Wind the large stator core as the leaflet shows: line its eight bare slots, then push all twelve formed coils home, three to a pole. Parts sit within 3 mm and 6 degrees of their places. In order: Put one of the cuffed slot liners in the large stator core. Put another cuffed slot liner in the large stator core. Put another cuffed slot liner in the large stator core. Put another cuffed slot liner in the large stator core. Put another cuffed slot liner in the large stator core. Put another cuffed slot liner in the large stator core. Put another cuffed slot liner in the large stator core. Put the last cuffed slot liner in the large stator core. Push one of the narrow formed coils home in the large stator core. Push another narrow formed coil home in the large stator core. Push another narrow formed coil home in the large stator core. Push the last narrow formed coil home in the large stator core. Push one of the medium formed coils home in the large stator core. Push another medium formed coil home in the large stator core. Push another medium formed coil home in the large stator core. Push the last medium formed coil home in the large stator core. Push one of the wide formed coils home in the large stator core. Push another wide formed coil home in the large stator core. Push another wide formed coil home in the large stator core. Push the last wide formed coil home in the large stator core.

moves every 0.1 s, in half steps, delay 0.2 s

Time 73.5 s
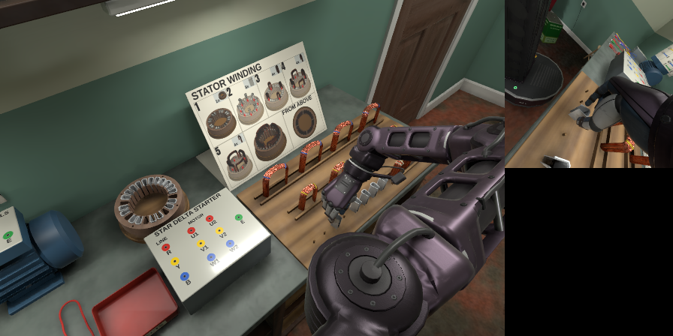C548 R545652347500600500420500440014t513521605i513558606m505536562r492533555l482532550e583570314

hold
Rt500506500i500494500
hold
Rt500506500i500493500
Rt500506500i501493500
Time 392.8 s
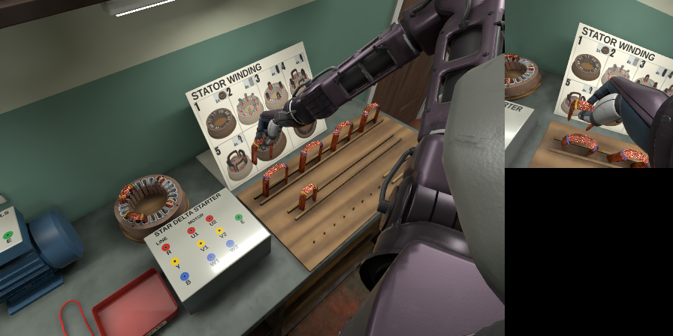C548 R502620380467593482454501589000t514530605i514547605m505537558r492535551l482534546e573534352

Re525528501
Re526532499
Re524534498
Re524536498
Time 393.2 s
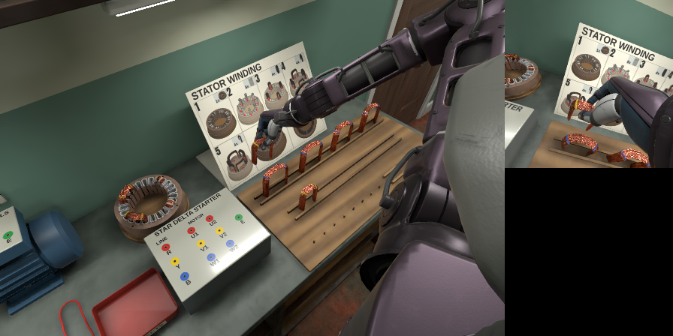C548 R502620380467593482454501589000t514531605i514547605m505537558r492535551l482534546e578540352

Re523536497
R497500498e517536499
R483500494500506500500
R463500492500512500500
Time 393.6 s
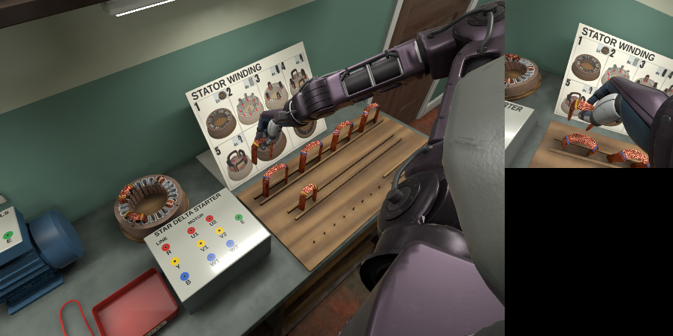C548 R502620380467593482454501589000t514531605i514547605m505537558r492535551l482534546e584547351

R442500491501518498500
R428498492501522498500t499505498
R422498490500524500500
R423498489500524500500
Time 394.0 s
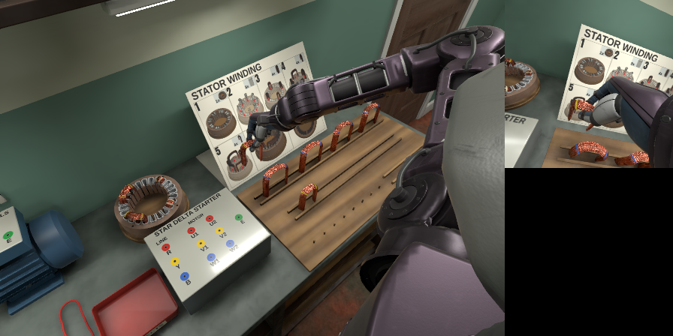C548 R493621379466593485462501593000t514531605i514547605m505537558r492535551l482534546e582557355

R423498489500526500500
R425498490502526501500e412580515
R432500489502522501500e417550511
R439500489500518500500t502505499e424512510
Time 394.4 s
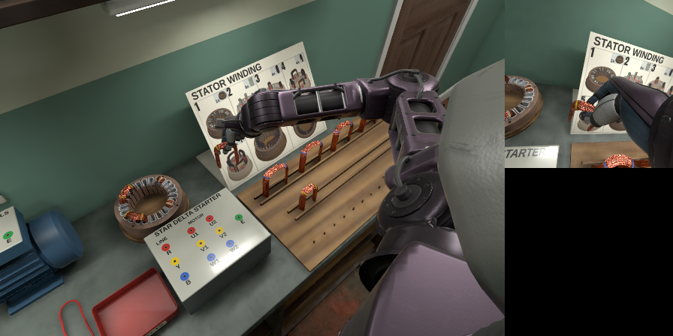C548 R477620377464593491480502598000t513531604i514547605m505537558r492535551l482534546e567578361

R442500488500518500500e425474516
R443498489500518500500e423442515
R445496490503520499500e421434511
R440498492501520498500e415442502
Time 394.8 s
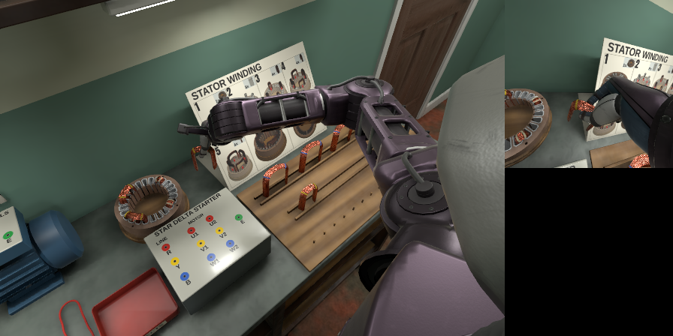C548 R464621375463593496494502600000t514531604i514547605m505537558r492535551l482534546e550582363

R431504498500522500500
R426510502497522501500
R428516503497522501500
R430514504498522499500
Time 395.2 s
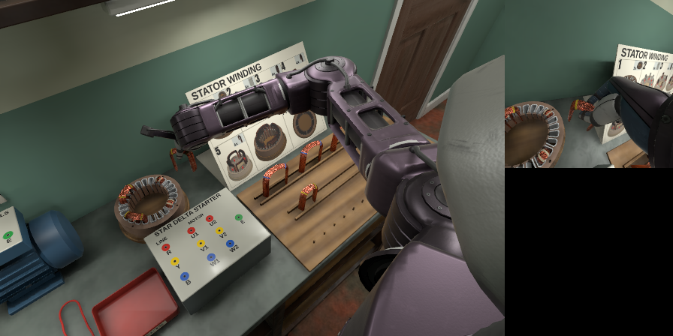C548 R450622375463593502509502600000t514531605i514547605m505537558r492535551l482534546e531571364

R430516504498522499500
R438522502497518501500
R453530500499514502500
R474532501
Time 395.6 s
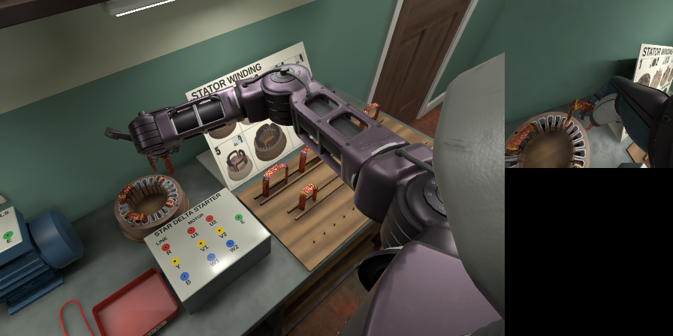C548 R436625376464593505523504597000t514531605i514547605m505537558r492535551l482534546e512571358

R491530499
R501520498500500500500
hold
R501502498
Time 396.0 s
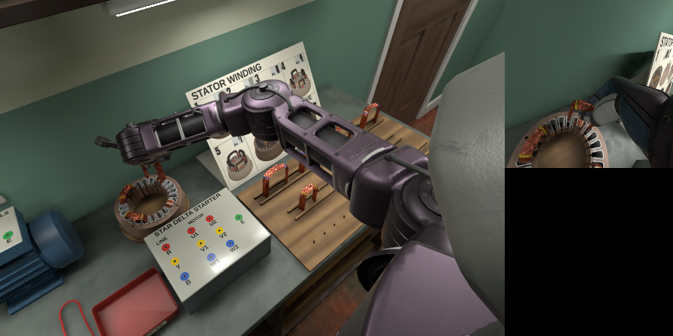C548 R429632377464593507530505595000t514531605i514547605m505537558r492535551l482534546e504576353

hold
hold
hold
R502496497
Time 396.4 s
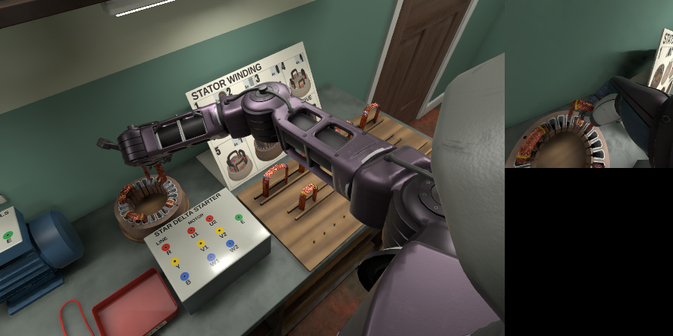C548 R429633377464593506530505595000t514531605i514547605m505537558r492535551l482534546e504576353

hold
hold
hold
hold
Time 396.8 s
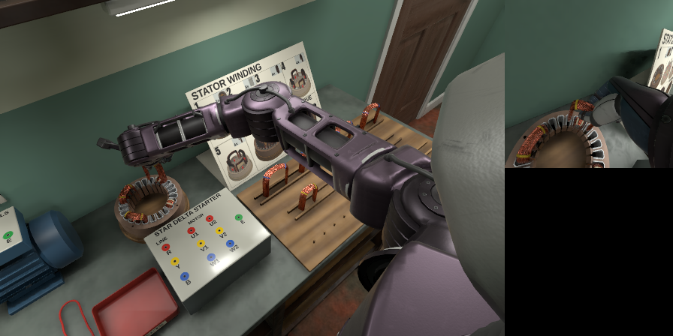C548 R429633377464593507530505595000t514531605i514547605m505537558r492535551l482534546e504576353

hold
hold
hold
Rt499505499
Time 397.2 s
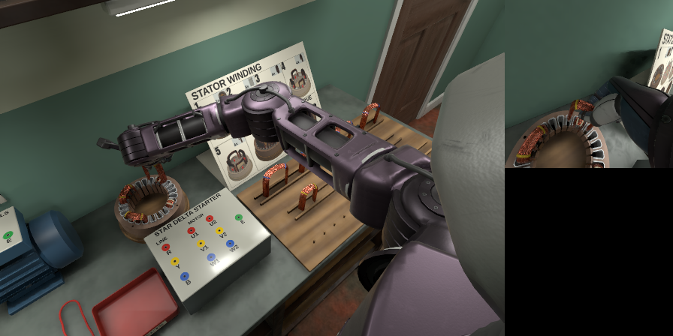C548 R429633377464593506530505595000t514531605i514547605m505537558r492535551l482534546e504576353

hold
R499502497500496500500
R501504498500494500500e503494502
R504504498500494500500
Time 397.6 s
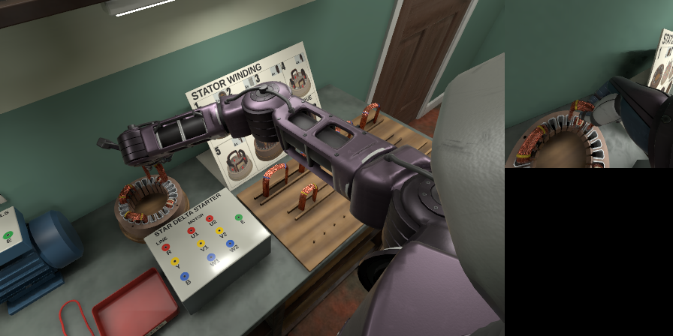C548 R429633377464593506529505595000t513531605i514547605m505537558r492535551l482534546e504576353

R502502497500494500500t502505498e502490504
R502506497
R499502497e498492499
R501500498
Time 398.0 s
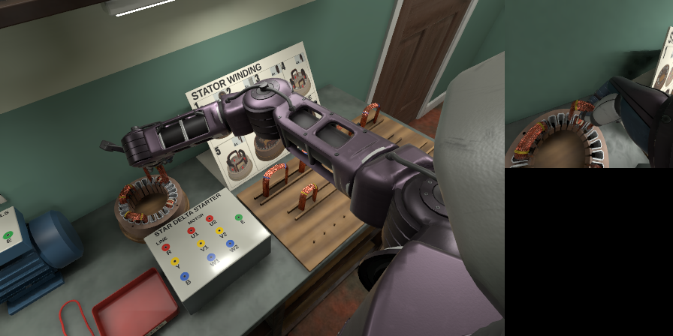C548 R430634377464593505525505597000t513531605i514547605m505537558r492535551l482534546e505575354

hold
hold
hold
hold
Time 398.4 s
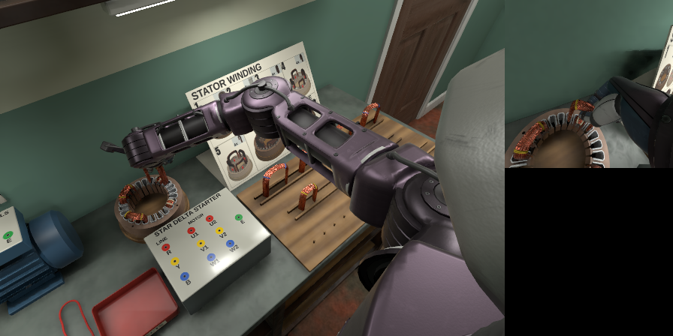C548 R430635377464593505525505597000t514531604i514547605m505537558r492535551l482534546e504574353

hold
hold
R503496495
hold
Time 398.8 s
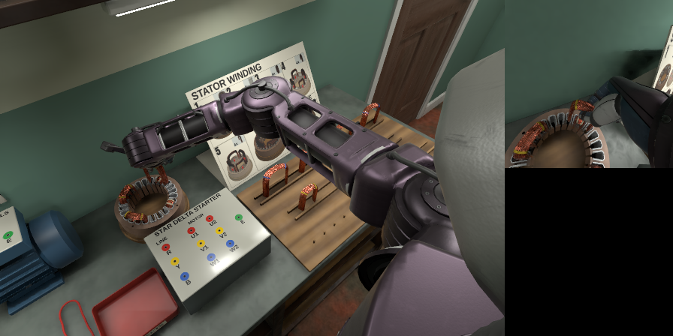C548 R430635377464593505525505597000t514531604i514547605m505537558r492535551l482534546e504574353

hold
hold
hold
hold
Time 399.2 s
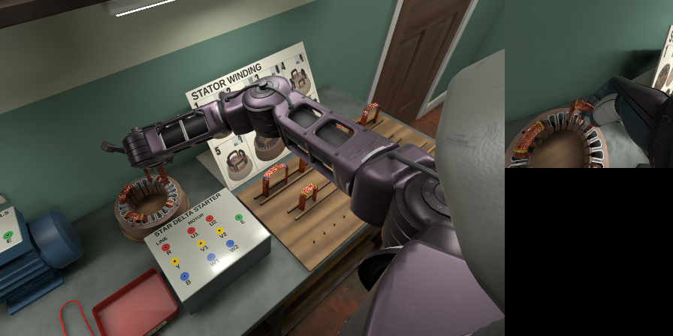C548 R430635377464593505525505597000t514531604i514547605m505537558r492535551l482534546e504574354

hold
hold
hold
hold
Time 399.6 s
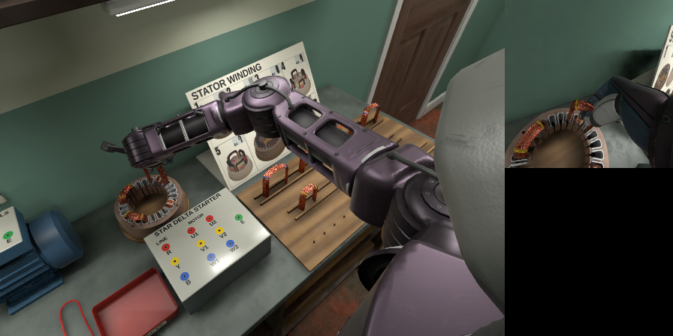C548 R430635377464593505525505597000t514531604i514547605m505537558r492535551l482534546e504574354

hold
R501498498502502501500
R500500500502504501500e494492499
hold
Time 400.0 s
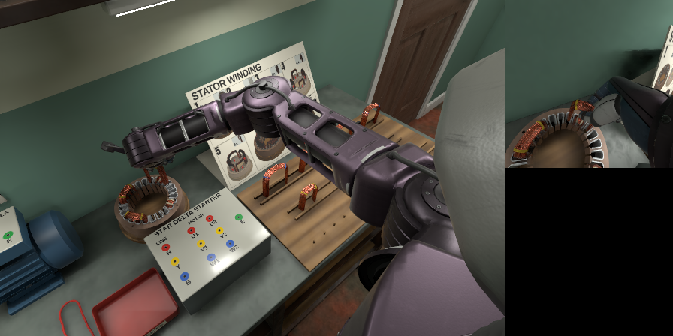C548 R430635377464593505525505597000t514531604i514547605m505537558r492535551l482534546e504574354

hold
R501496498e497492498
R502502497
hold
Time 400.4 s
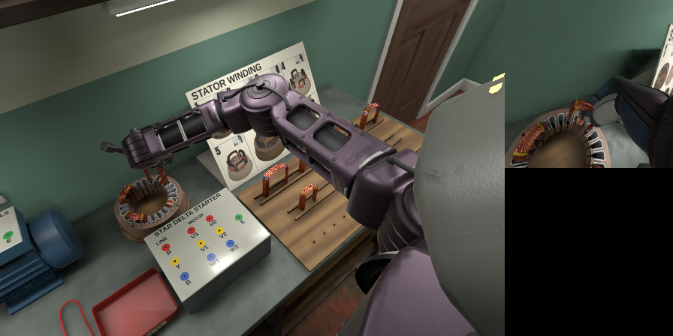C548 R430635377463593506527505596000t514531604i514547605m505537558r492535551l482534546e504573353

R500504496
R499502497
R499502497
R499504497
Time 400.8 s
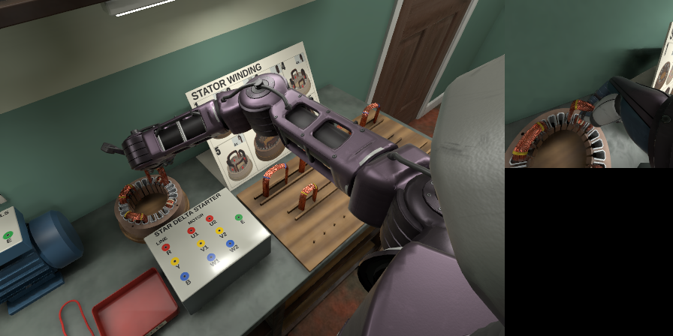C548 R430636377463593506527505596000t514531604i514547605m505537558r492535551l482534546e503573353

R502504497
R502504497
R502504497
hold
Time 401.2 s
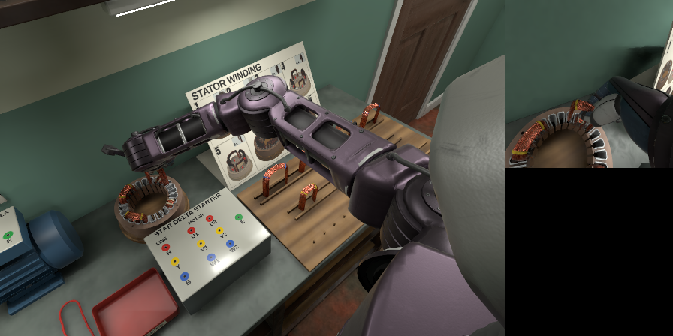C548 R430637377463593506527505596000t514531604i514547605m505537558r492535551l482534546e503574353

hold
hold
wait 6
R500498500501502498500
R502500501
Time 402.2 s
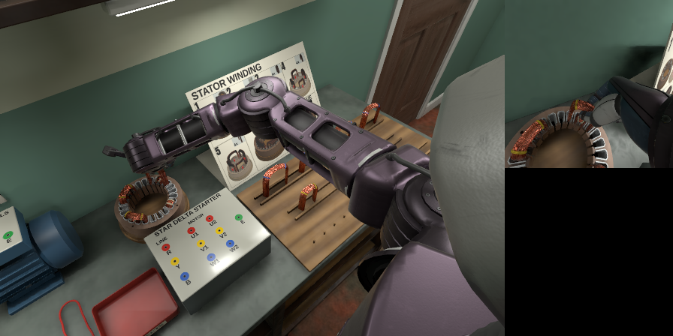C548 R430638377463593506527505596000t514531604i514547605m505537558r492535551l482534546e503574353

hold
R503500499502502501500
R502502497
R502506497503500499500
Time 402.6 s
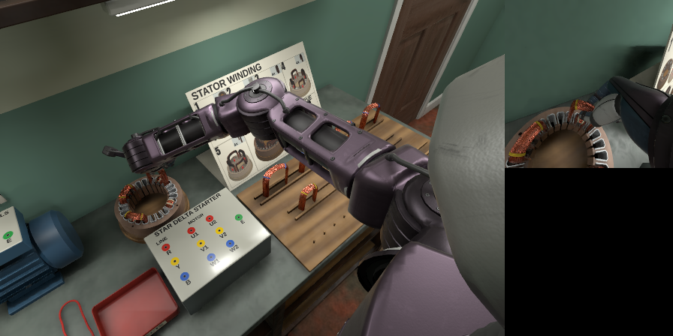C548 R430638377464593506528504596000t514531604i514547605m505537558r492535551l482534546e502574352

R500510496
R500510496503500499500
R500510496
R499508497
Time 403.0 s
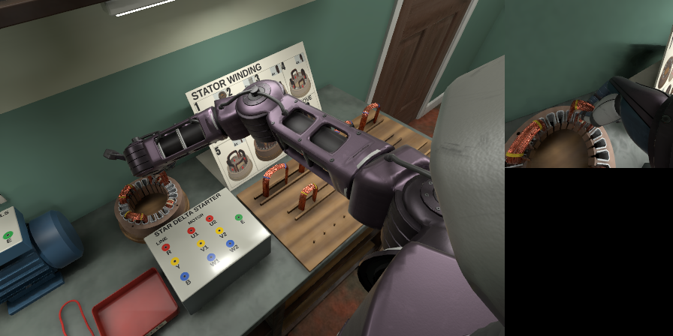C548 R430640377464593508528503596000t514531604i514547605m505537558r492535551l482534546e502575352

R499508497
R499508497
R499508497
hold
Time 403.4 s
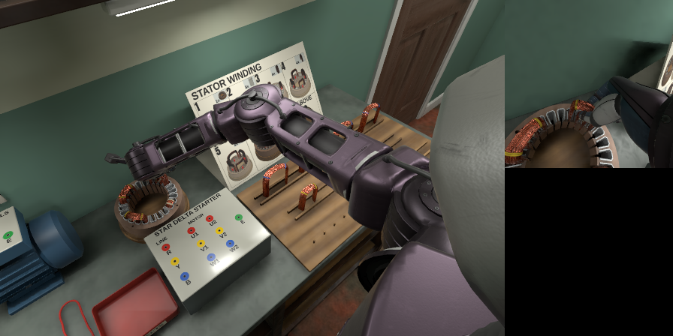C548 R430642377465593509528502596000t514531604i514547605m505537558r492535551l482534546e501577351

hold
hold
Rt500504499
hold
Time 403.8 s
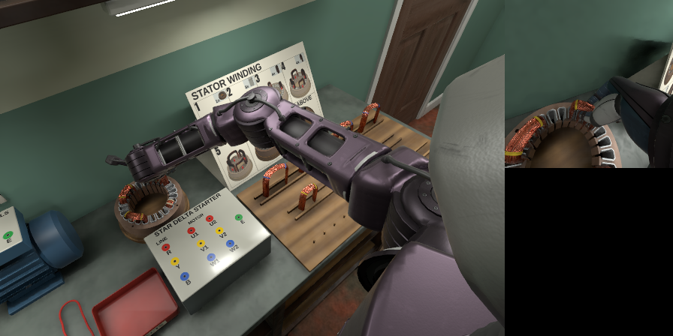C548 R429643377464593508528502596000t514531604i514547605m505537558r492535551l482534546e501578351

hold
hold
hold
hold
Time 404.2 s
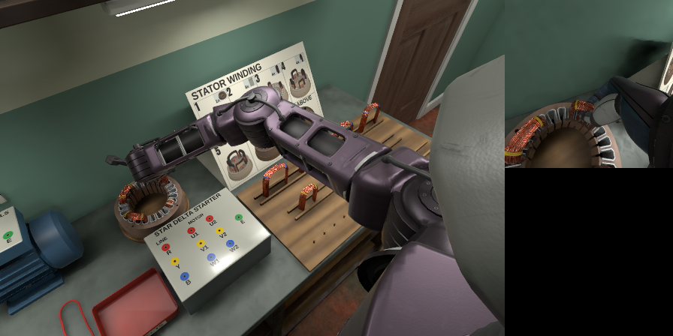C548 R429643377464593508528502596000t513531604i514547605m505537558r492535551l482534546e501578351

Rt500502499i500498499
Rt501500500i500499500
Rt500498500i500502500
Rt500496500i500505500
Rt500490500i500511500m500500501r500500501l500500501
Rt500488500i499513500m500499503r500499502
Rt500489499i499512499r500499503
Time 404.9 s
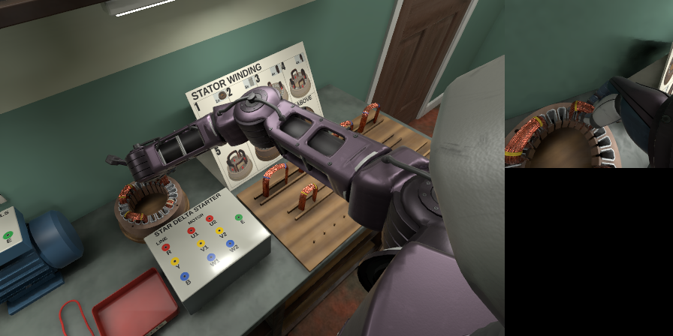C548 R429643377464593508528502596004t513527604i514551605m505537558r492535551l482534546e501578351

Rt499496500i499504500m500499503l500500501
Rt500501500i500499500m500500502r500500502l501499503
Rr500500502
Rt500502500m500501501
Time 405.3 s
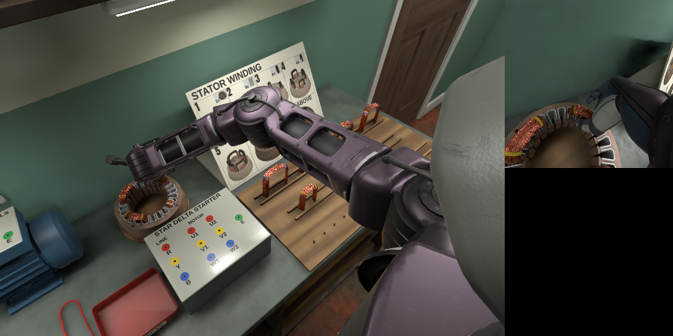C548 R429643377464593508528502596020t513517604i513563605m505536561r492534554l482534547e501578351

hold
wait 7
R504494498
R507490497i500498500
R505490499t500504499i500495499r500500499
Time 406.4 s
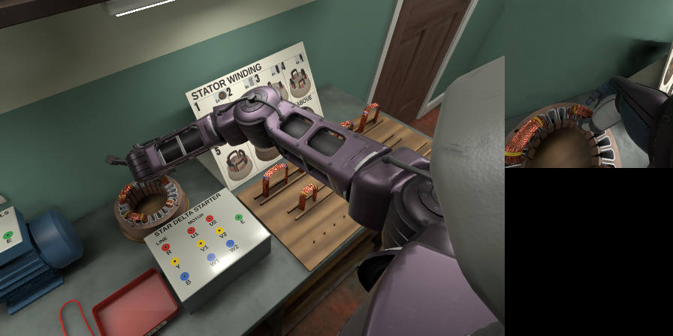C548 R429643377464593508528502596017t513519604i513560605m505537562r492534556l482533550e501578351

R505492499t500503500i500497500r499500500
Rt500505499i500496499r500500499
Rt500501501i500500501r500500501
R501498498t500503499i500496499r501500500
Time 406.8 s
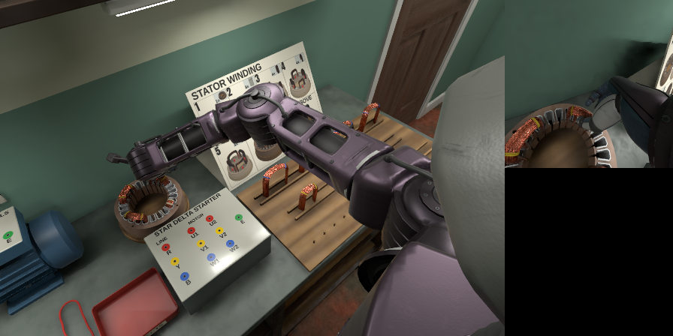C548 R431642377464593508528502596013t513522604i513557605m505537562r491534555l482533550e502577352

Rt500502501i500498501
Rt500504500i500496500
Ri500497501r499500500
Rt500504500i500495500
Rt500504500i501494500
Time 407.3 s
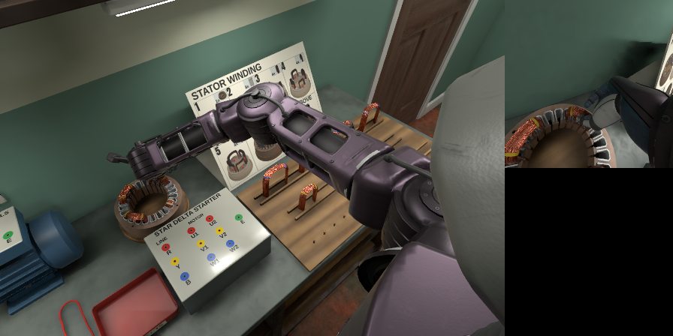C548 R431642377464593508528502596007t513525604i513553606m505537562r492534555l483533550e502577352

Rt500504500
Rt500501500i500498499
Rt500505499i501493498m500500499r500500499
Rt500502500i499500500m499500500r501500500
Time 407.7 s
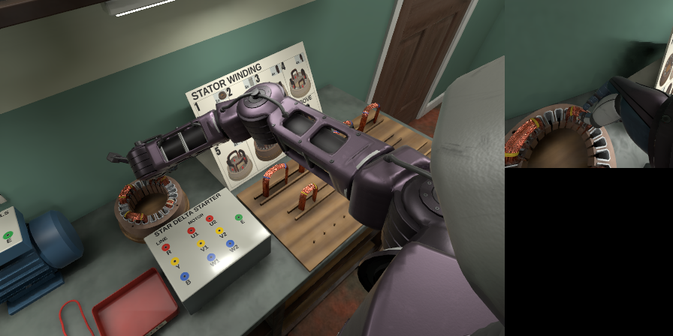C548 R431642377464593508528502596000t513530604i514547606m505537562r491534555l482533550e502577352

Rt500504499i500496499m500500499
Rt500509497i501492497m500500498r500500498l500500498
Rt500499501i500502501m500500501r499500500l500500501
Rm500500501l500500501
R501500498t500498501r500500501
R501504498
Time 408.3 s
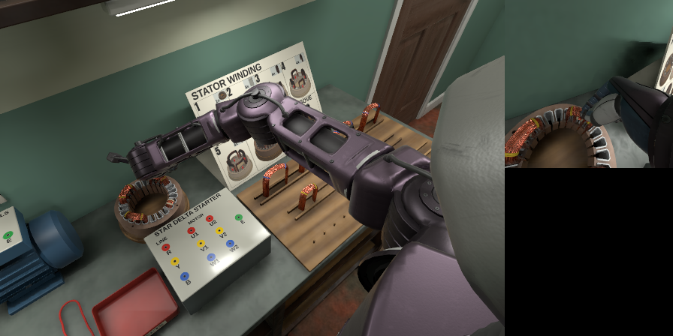C548 R431642377464593508528502596000t513533604i514544605m505537562r491533555l482533549e502577352

R500506496
R500508496
R499510497
R499510497
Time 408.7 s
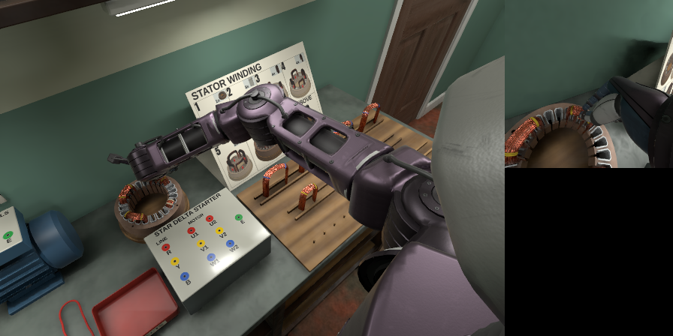C548 R431643377464593509528502596000t513532605i514547606m505537562r492534555l482533550e502577352

R499514497i499500499
R499500497t499500500
hold
hold
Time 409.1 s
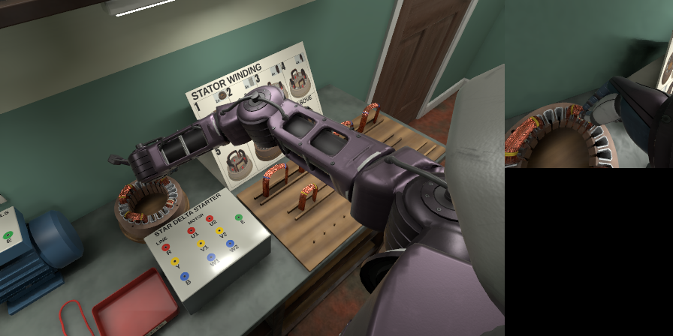C548 R431643377464593509528502596000t513532605i514547606m505537562r492534555l482533550e502578352

Ri500499500
hold
Rt499500500i500498500
R501494498
R499476497
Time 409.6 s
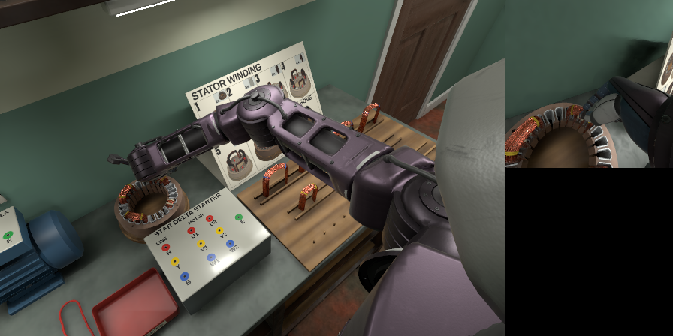C548 R431643377464593509528502596000t513532605i513548605m505537562r492534555l482533550e502577352

R508460495t499496499i500502499
R527450490500498496500t500497500
R547450488499498490500t500492500i499508500
R559454487498498487500
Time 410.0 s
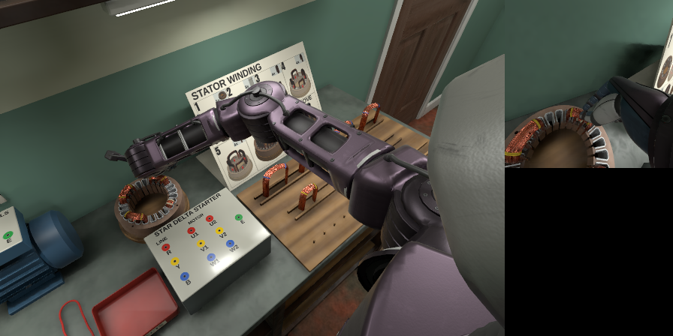C548 R430640377464593508528502596000t512532605i514546605m505537562r492534555l482533550e503575353

R568464487497498486500t500494500i499507501
R578476491496502488500
R585484495496506488500t501496500i500504500e534414509
R584492497497508489500i500503500e534428506
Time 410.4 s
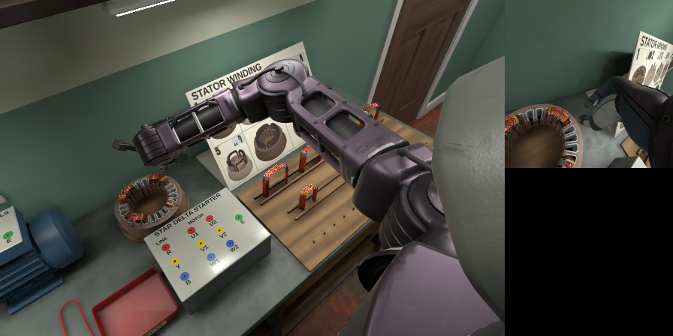C548 R443630375471596507526501596009t512524604i513554605m505537562r492534555l482533550e512567358

R583494498497510489500t500497500i500504500e541454509
R582498500495510490500t500498500
R580496499496508491500t500497500i500503500e552480510
R576496497496508491500t500498500e545474503
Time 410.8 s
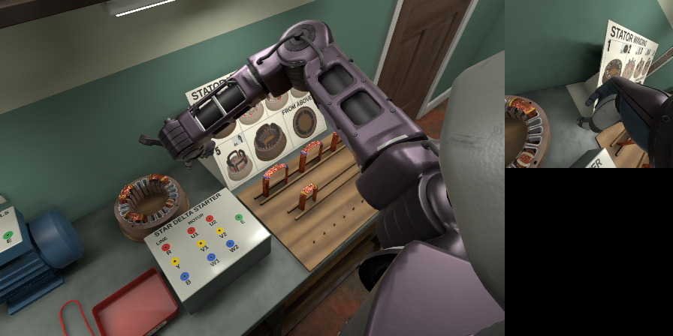C548 R460627374479597506531501595015t513520604i513558605m505537562r492534555l482533550e521554360

R566494495498506492500t500498500e537474501
R549496497500506493500i500501500
R532498498499504495500e518490501
R515500498
